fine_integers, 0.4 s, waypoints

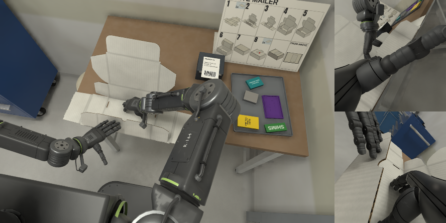R 467 -19 813, 2 3 -100, 30 95 3, 81, tips 13 -9 103, 18 87 105, 3 86 106, -11 87 102, -24 85 87. L 322 65 822, 16 -11 -98, -82 54 -19, 81, tips 103 -1 26, 22 -120 82, 4 -129 86, -14 -122 81, -32 -105 70. Base. Camera 124 -215 1652, 41 6 -91, 17 -98 1
46656,-1943,81328,4778,30907,510,8060,1261,-869,10334,1787,8652,10496,334,8632,10551,-1061,8667,10212,-2397,8536,8724,32213,6528,82190,-14371,26823,-2652,8060,10257,-98,2639,2223,-12015,8176,357,-12869,8582,-1440,-12244,8142,-3249,-10454,7019,0,0,0

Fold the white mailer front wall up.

46468,-2066,80431,4774,30960,327,6751,1261,-369,10434,1795,8588,10464,384,8667,10627,-1067,8671,10208,-2382,8612,8692,34174,5968,80174,-14565,26788,-2392,8060,10259,-20,2605,2218,-12016,8174,213,-12908,8536,-1986,-12821,7181,-3197,-10330,7121,-14,22,-6
